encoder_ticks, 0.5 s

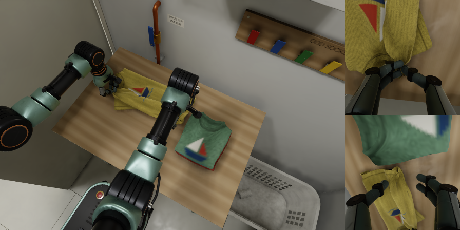R joints 31 -9 69 -6 -100 -169, 580 -162 892, 0 3 -100, -99 13 0, 59, tips 0 -39 145, 12 38 147, -12 38 146. L joints 28 -9 62 -6 -89 6, 574 155 833, 4 -3 -100, -100 -4 -3, 0, tips 0 6 142, 12 -6 144, -12 -8 144. Torso joints 807. Base. Camera 288 -278 1608, 36 17 -91, 47 -88 2
2404,1950,2831,1982,913,121,59,0,-39,145,12,38,147,-12,38,146,2372,1949,2758,1982,1037,2122,0,0,6,142,12,-6,144,-12,-8,144,807,0,0,2048

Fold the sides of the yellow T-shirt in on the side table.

2426,1952,2824,1988,898,125,58,0,-38,145,12,37,147,-12,37,146,2372,1949,2759,1982,1037,2121,0,0,-14,129,12,10,136,-12,10,135,807,0,0,2048
